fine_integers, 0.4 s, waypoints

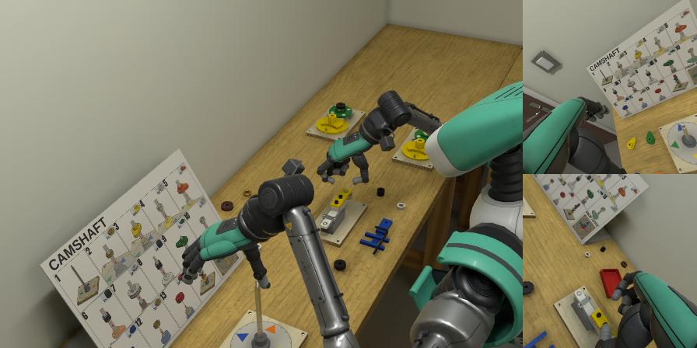R 473 -93 130, 0 0 -100, 89 47 0, 24, tips 16 20 106, 16 74 108, 6 43 74, -10 40 66, -21 39 59. L 408 433 303, 0 0 -100, -97 -26 0, 96, tips 15 12 123, 21 -106 124, 4 -106 125, -13 -107 122, -28 -104 102. Base. Camera -103 1050 1059, 47 -67 -57, -83 -55 -4
47321,-9270,12952,-16239,-26892,13,2409,1638,1956,10641,1643,7385,10771,637,4345,7399,-977,4019,6585,-2122,3880,5922,40769,43256,30280,24930,-19112,29,9600,1506,1199,12309,2111,-10567,12423,402,-10621,12530,-1255,-10689,12155,-2815,-10437,10222,0,0,0

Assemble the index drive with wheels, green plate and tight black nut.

41200,3587,6628,-13377,-28470,-44,2444,1634,1950,10644,1643,7395,10772,639,4347,7393,-979,4031,6581,-2075,3884,5845,40764,43265,30276,24923,-19109,41,9600,1506,1198,12309,2111,-10566,12424,402,-10620,12530,-1255,-10690,12154,-2815,-10436,10222,4,-4,2
